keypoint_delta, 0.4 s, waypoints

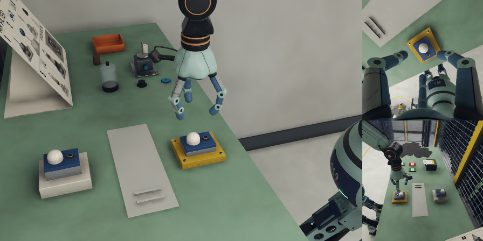R 25 479 753, -1 100 0, 70 1 71, 69, tips 0 -43 147, 36 21 147, -37 22 147. Base. Camera 620, -1 57 82, 100 1 0

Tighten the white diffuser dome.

done
